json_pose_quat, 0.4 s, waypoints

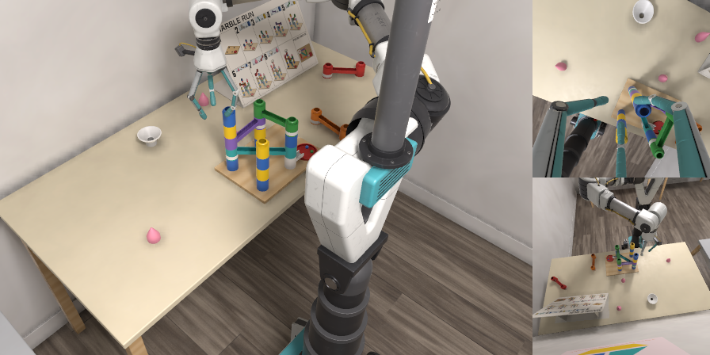R 552 -125 1036, 0 0 -100, -12 -99 0, 56, tips 0 -35 200, 29 17 199, -30 17 200. Base. Camera -281 580 1873, 47 -52 -71, -74 -67 0
{"arm": {"position": [0.552, -0.125, 1.036], "rotation": [0.002, 0.998, -0.058, 0.000], "gripper": 0.056, "thumb": [0.000, -0.035, 0.200], "index": [0.029, 0.017, 0.199], "middle": [-0.030, 0.017, 0.200]}, "base": [0.000, 0.000, 0.000]}

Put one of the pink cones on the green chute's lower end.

{"arm": {"position": [0.539, 0.022, 0.955], "rotation": [0.001, 0.998, -0.058, 0.000], "gripper": 0.055, "thumb": [0.000, -0.034, 0.200], "index": [0.029, 0.016, 0.199]}}
